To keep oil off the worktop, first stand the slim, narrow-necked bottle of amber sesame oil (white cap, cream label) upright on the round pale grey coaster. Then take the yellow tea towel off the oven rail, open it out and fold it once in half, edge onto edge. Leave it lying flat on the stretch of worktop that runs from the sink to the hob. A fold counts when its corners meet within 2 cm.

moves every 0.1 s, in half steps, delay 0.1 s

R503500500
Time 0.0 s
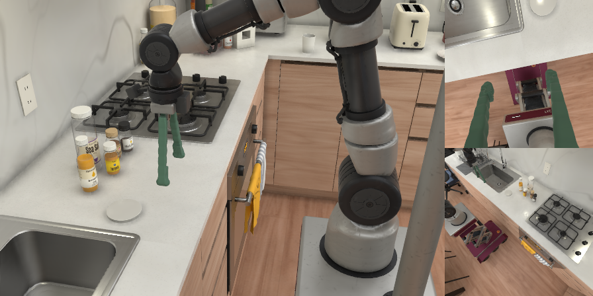C530 R470631455499600500521500598096e556535446

R492500512501502504500
R476500531505504512494
R458502552506504519500
R442504568508506525496
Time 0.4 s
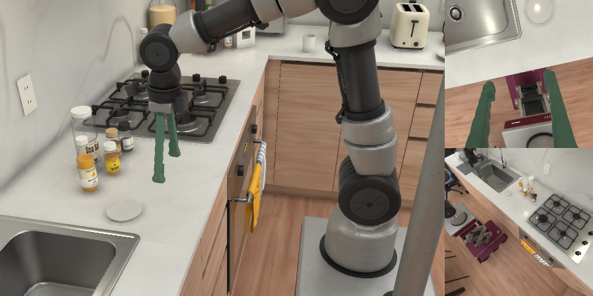C530 R463631463490599503524499597087e555535447

R433506576508508528500
R430506578509508529496
R430504581510508531500
R433504581510508531497
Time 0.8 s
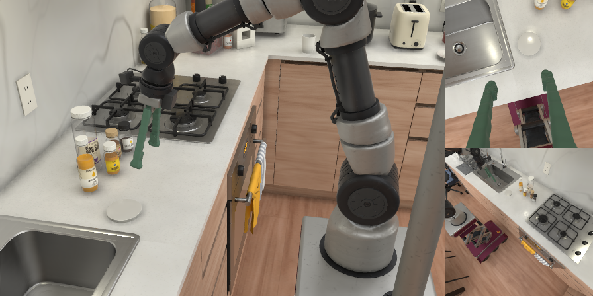C530 R448633481470595511530498595080e550537450

R432504580510508531500
R430504581510508531496
R432504580510508531500
R433504581510508531496
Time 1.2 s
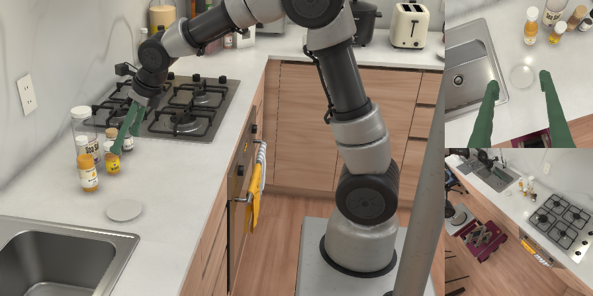C530 R434634497454587519535498594075e543540456

R433504579510508531500
R436504576510508531500
R445502565509506526500
R461500547506504519500
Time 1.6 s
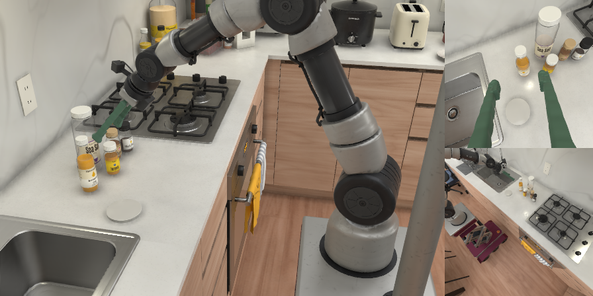C530 R419635514439574528541499591071e535544462

R477498528503504513500
R494498511
hold
hold
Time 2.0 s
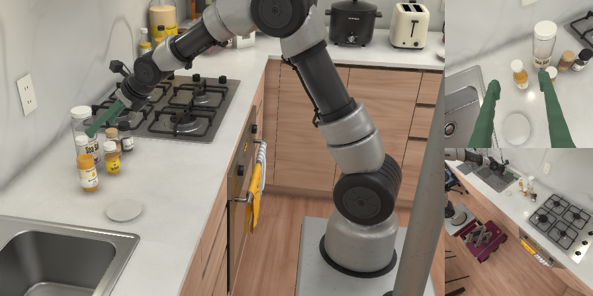C530 R417635517436571530542500591071e533546464

hold
hold
hold
R506496500
hold
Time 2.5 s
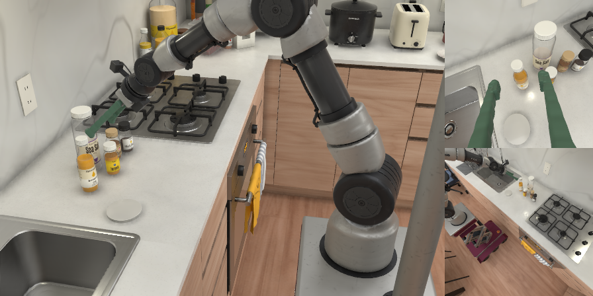C530 R417635517436571530542500591071e533545464

hold
R503500500
R491512505
R479524510
R471530512
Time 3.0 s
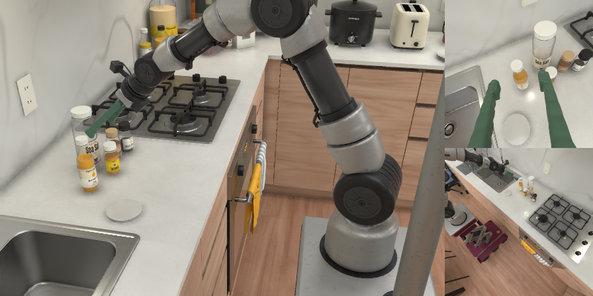C530 R415637517436571530542500591071e530547466

R471530512
R471530512
R471532512
R471532512500500503500
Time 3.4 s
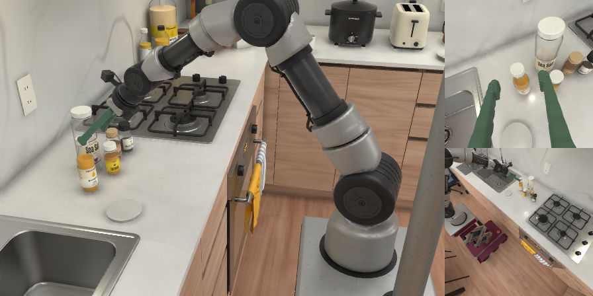C530 R408644520436571530542500591071e522553469

R472530513
R475528514
R479522510
R488512505
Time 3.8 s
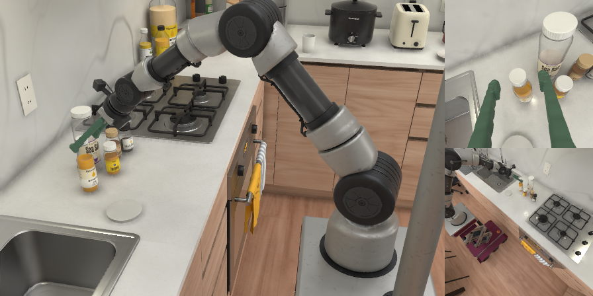C530 R401651523436571529542500591071e516559472

hold
hold
R504496499500500500460
R503498500500500500460
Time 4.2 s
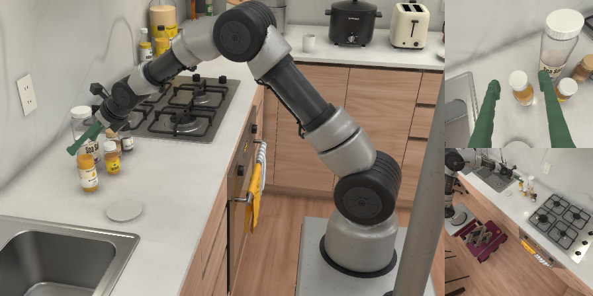C530 R400652523436571530542500591071e515560472

R503498500501500502460
R504498502501500502463
R504498499500500500500
hold
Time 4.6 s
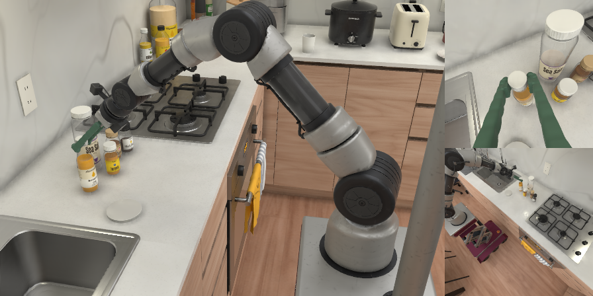C530 R400652523435570530542500591029e515560472

hold
hold
R512476492
R521456482
R541454465500498500500
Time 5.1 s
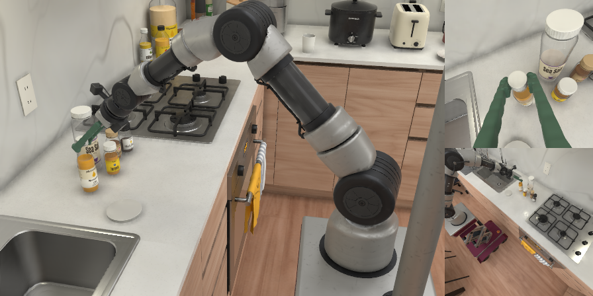C530 R402648522436571530542500591028e518557470

R556464449500494500500
R570476437500494500500
R579486429499494498500
R581490428499492498500
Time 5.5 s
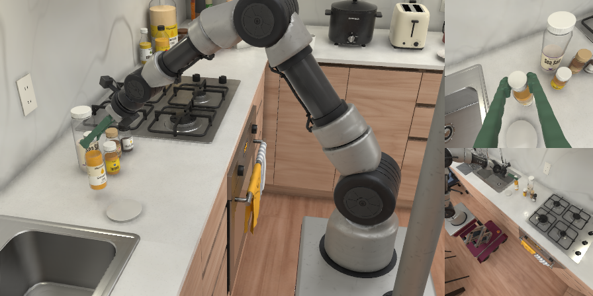C530 R413644510434570528539500592028e530547462

R575490433499492498500
R561492448
R543494461500496500500
R524496479
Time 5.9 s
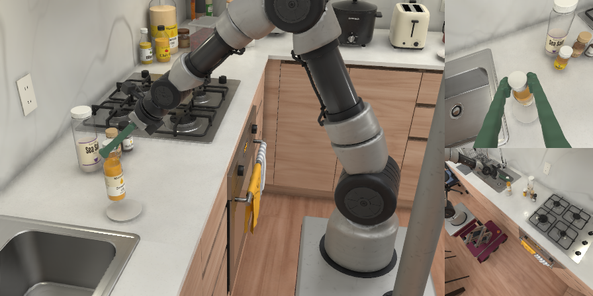C530 R427643497433570524535500594028e541540456

hold
R503498500499500498500
hold
hold
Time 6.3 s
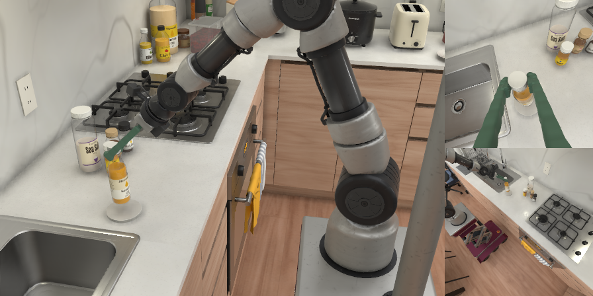C530 R429643496434571524534500594028e541540456

R504506502
R504516502
R503522500
R506520500
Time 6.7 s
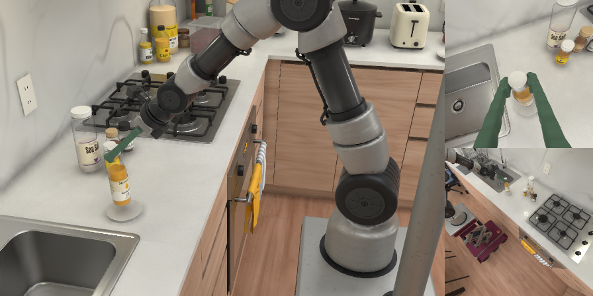C530 R429645496434571524534500594028e539541457

R506518500
R504520502500500500531
R503512500
hold
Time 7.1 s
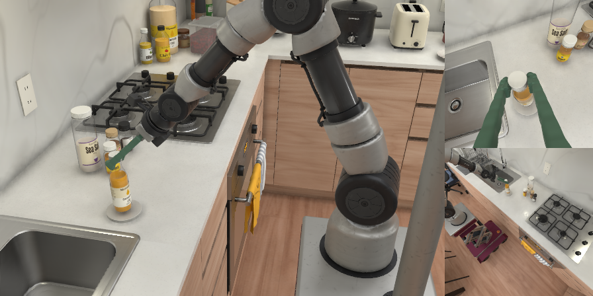C530 R429650496434571524534500594037e537542458

hold
hold
hold
R510472499
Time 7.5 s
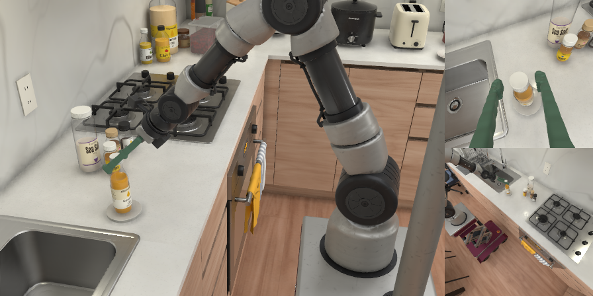C530 R429650496434571524534500594060e537542458

R521446500498502501500
R541434520495514507500
R559442547492526512495
R569462568489534515500
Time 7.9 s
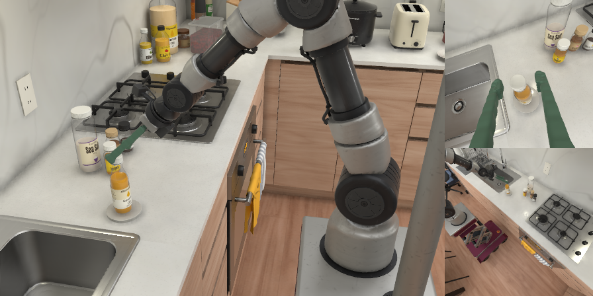C530 R435640498433569527540503591060e548538454

R575480584486540517493
R577488589486542517500
R577488592486542517500
R578490591486542520500
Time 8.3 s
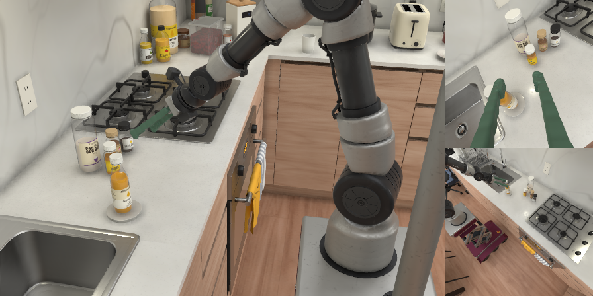C530 R450635516434564540564519575052e557536455

R581496588486542520495
R584500589484542521500
R586504584484542521500
R589510582484540521500
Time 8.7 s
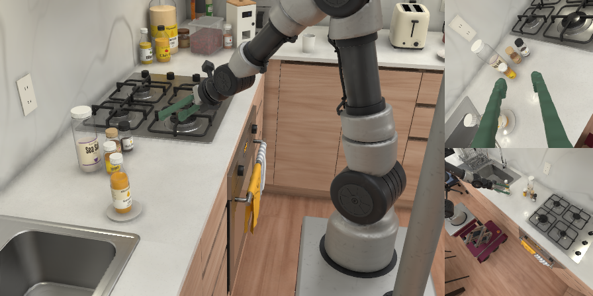C530 R467635534439559553579537549047e561535458

R589514579483538523500
R589520576481536524500
R589524573482534526500
R590528568482534526500
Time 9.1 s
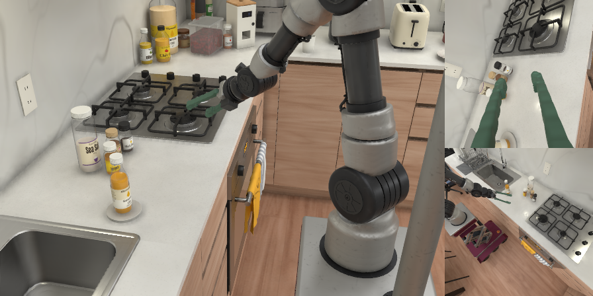C530 R485639550445557561580556520047e564536465

R590532562482532526500
R589534561482530526500
R592538561481532527500
R590536562481532527500
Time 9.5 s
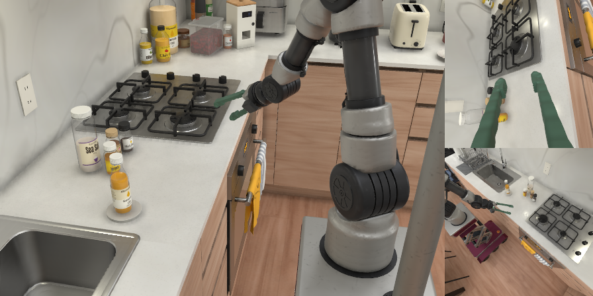C530 R504647564449555566569572493047e567539477

R589536561484530527500
R591540559484530527500
R588542559481530527500
R582548556481532530500
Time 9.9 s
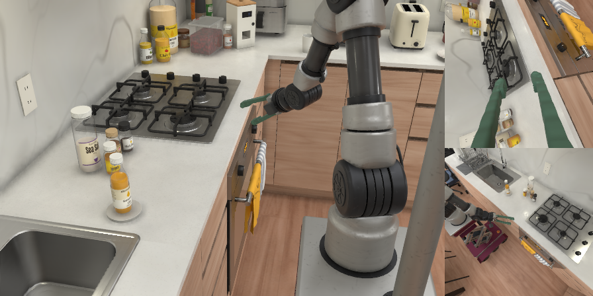C530 R523656576453555570549582469047e576545491

R581556552482532531500
R576566548481532533500
R569576544479532537500
R561582537480530538500
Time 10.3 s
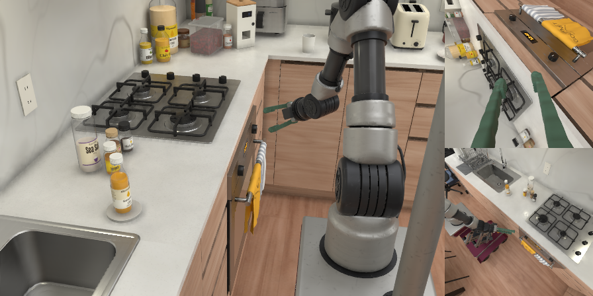C530 R539669587457554572518583448047e587557507

R553590531481530540500e532586583
R545596525480528541500e531596579
R536600517481528540500e534604573
R529604512481526540500e537614568
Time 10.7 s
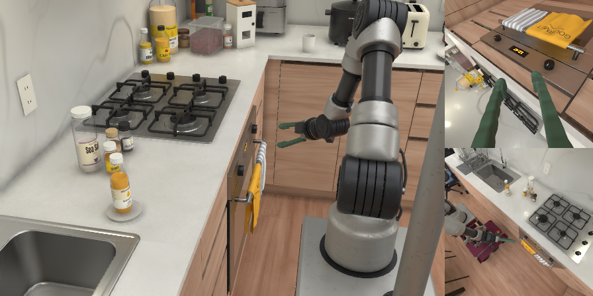C530 R550690594457552574480574436047e601577523

R521604509484524540500
R515606505484524540500
R514604504484524540500
R514602501486522539500
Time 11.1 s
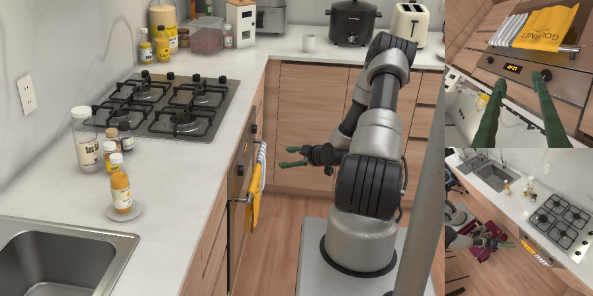C530 R554714596456548575448555434047e615604532

R514598501486522536500
R510578502488518529500
R508556501491512521500e498572510
R506528500496506511500e485538510
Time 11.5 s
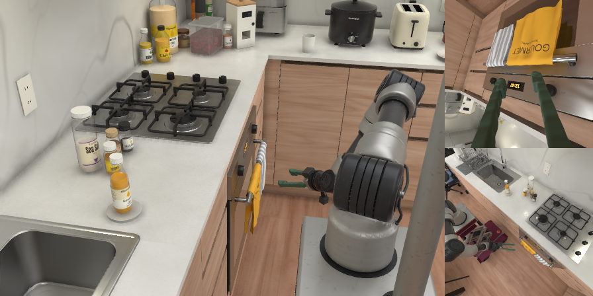C530 R556733596455545577428534439047e623627532

hold
hold
R503498500500500500500
hold
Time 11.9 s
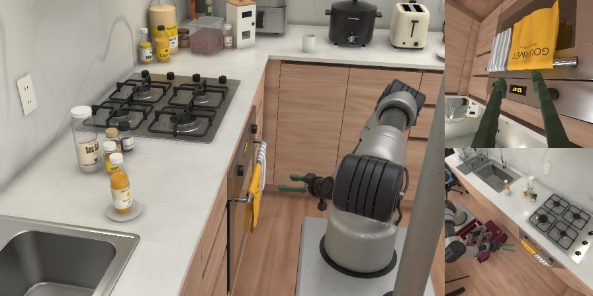C530 R556735596455544578426531440047e623628532

R503506500
R503518500e477520510
R502532499e477534510
R502542499e479546510
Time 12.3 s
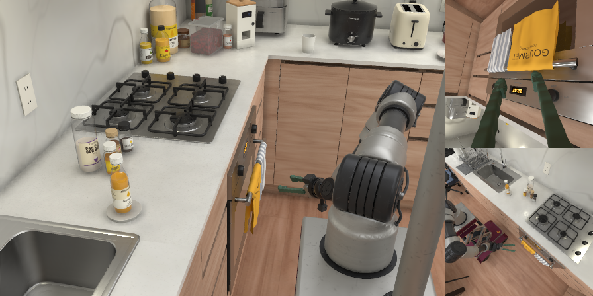C530 R556738596455544578426531440047e623632532

R501546502e479550510
R503552500e478556511
R503550500e478552511
R503534500e479538510
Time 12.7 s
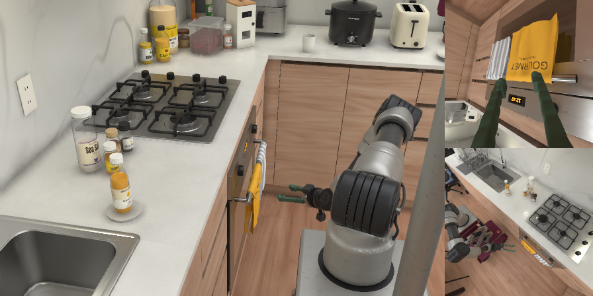C530 R556750596455544578426531440047e623643532

R502530499e479532510
R502532499e479534510
R501532502e479534510
R501530502e479534510
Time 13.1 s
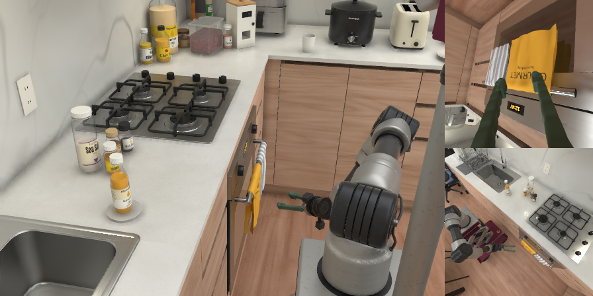C530 R556757596455544578426531440047e623651533

R503530500e481532508
R503536500e479538510
R502534499e479538510
R500528500e481532508
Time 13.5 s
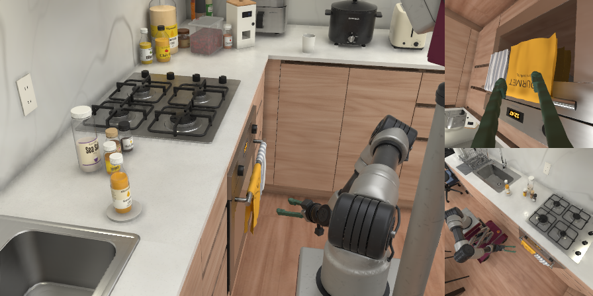C530 R556765596455544578426531440047e622658533

R503530500e481534508
R503532500e481534508
R503518500e481522508
hold
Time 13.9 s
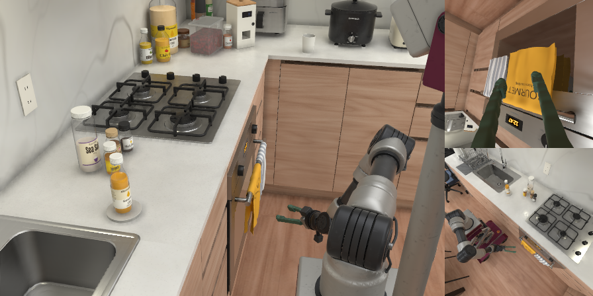C530 R556771596455544578426531440047e623664532

hold
hold
hold
hold
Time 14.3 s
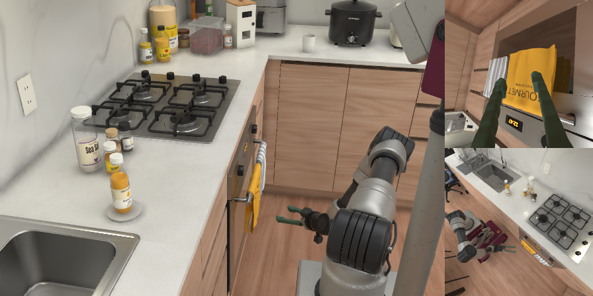C530 R556771596455544578426531440047e623664532

R483508499497512505500
R466518495495524510500
R452524491494532511500
R450524491494534511500
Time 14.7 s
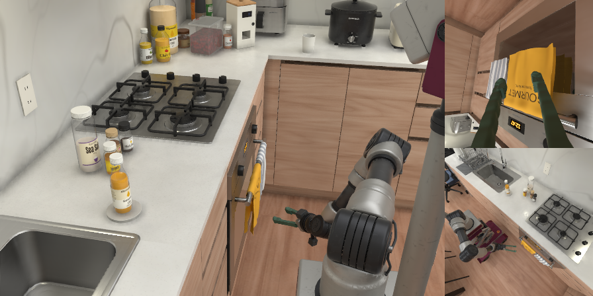C530 R551774596462544582418526448047e617670535

R448524495494534511500
R446522499495534510500
R446518502497532508500
R453512504498526504500
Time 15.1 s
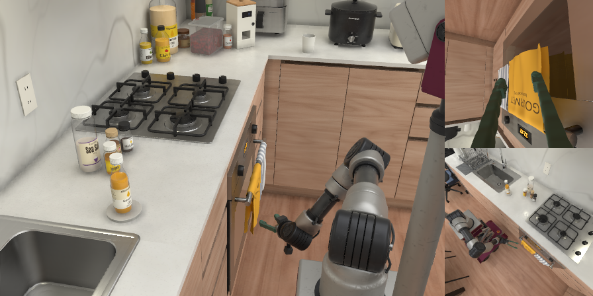C530 R539779595480545587406517470047e603680539

R460508505498520501500
R467506507498516501500
R483502504500510500500
hold
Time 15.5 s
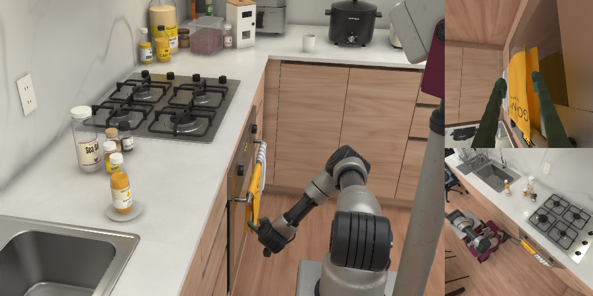C530 R530781596492546589403515483047e594685541

hold
hold
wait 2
R501500502
R500500503
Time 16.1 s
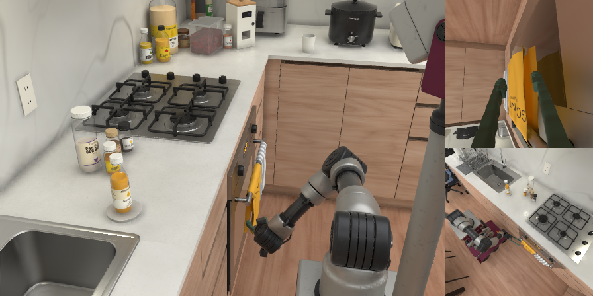C530 R530781596492546589403516484047e594685541

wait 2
R502498499
hold
R503498510503500500500
R505500527506500500500
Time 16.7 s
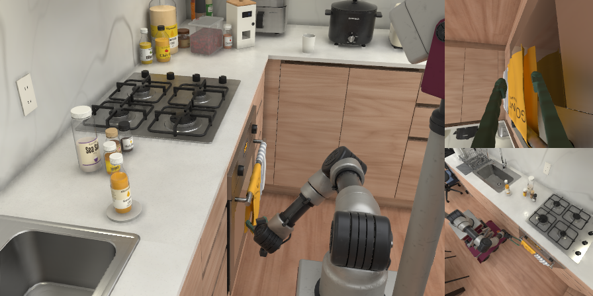C530 R530781597492545589403516484047e593685541

R505502540508498501500
R504502544510498502500
R504502544508500501500
R501504544509500498500
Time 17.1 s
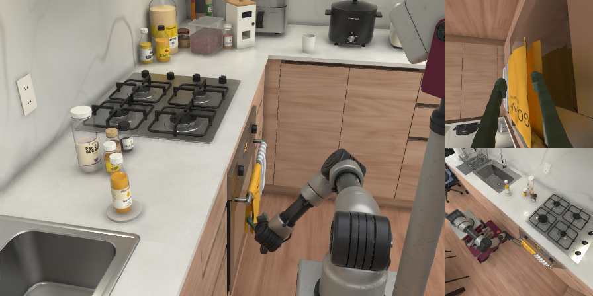C530 R530781606492540591403516484047e592688540

R501506544509498498500
R501506544509498498500
R505508546509498498500
R506510547510500499500
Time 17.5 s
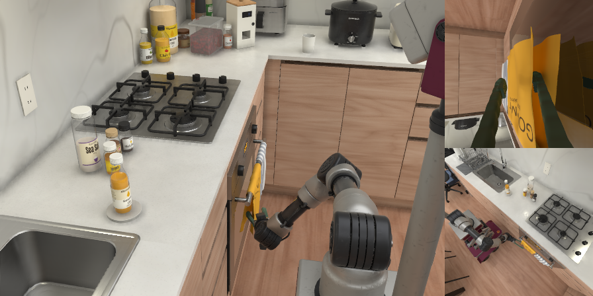C530 R530783616492534594403519485047e589692540

R509514550511502498500
R512514553511502498500
R512516553510502499500
R514516554510502499500
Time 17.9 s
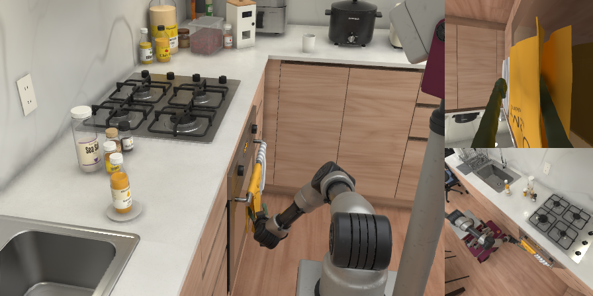C530 R532786628493526596403521487047e584700538

R519516547513504497490
R526516536516506497500
R534516521517510496476
R539514503519512494500
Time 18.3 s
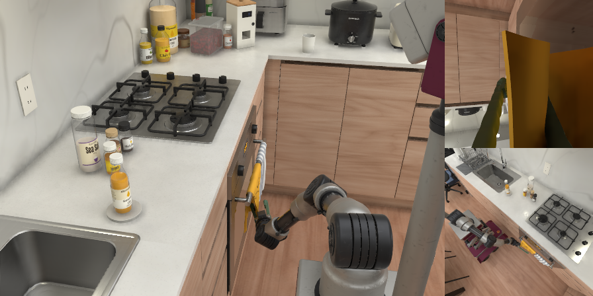C530 R537790637497516599403525493032e578712534

R534508494516510497500
R516502494509506498500
hold
hold
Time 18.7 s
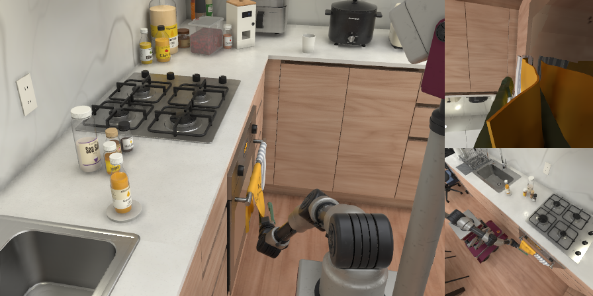C530 R541792637503507600404527501022e575718531

R504498499
hold
hold
R502498496
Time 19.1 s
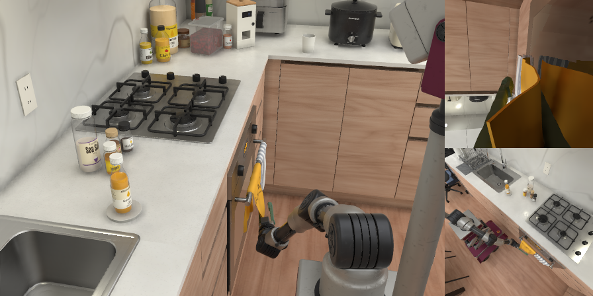C530 R542792637503507600404527501022e576718531

hold
hold
hold
R502498499500500500478
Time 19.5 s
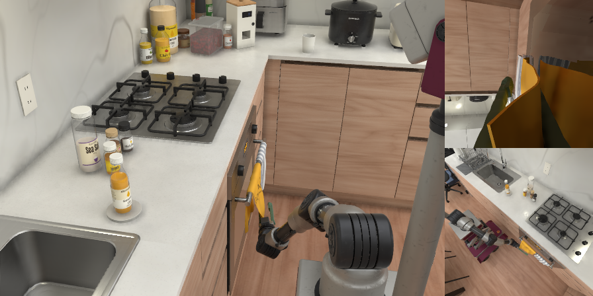C530 R542792637503507600404527501022e576718531

hold
hold
hold
R503496500
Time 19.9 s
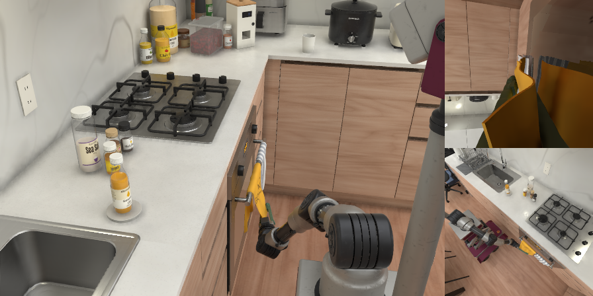C530 R542792637504507600404528502001e576718531

hold
hold
hold
hold
